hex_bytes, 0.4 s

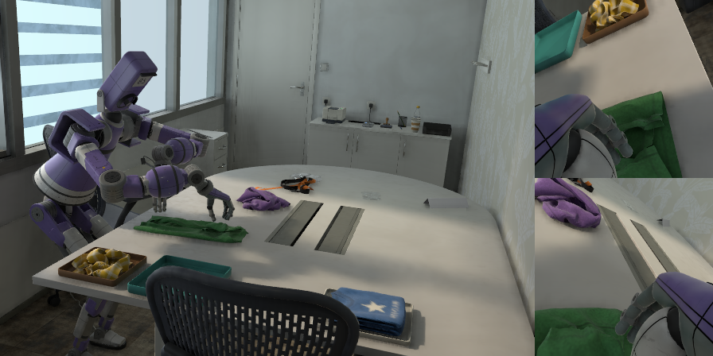R -149 703 2013, 8 100 5, 84 -9 54, 31, tips 15 24 124, 21 70 125, 4 70 125, -12 70 122. L -414 711 2122, -2 98 21, -12 -21 97, 31, tips 15 -24 124, 21 -69 125, 4 -70 125, -13 -70 122. Base. Camera 782, 1 26 97, 100 -6 0

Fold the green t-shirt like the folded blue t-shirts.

8038057FD800800800AD48008008008008008008008008008008008008047F07FC800800800AC0800800800800800800800800800800800800800800800
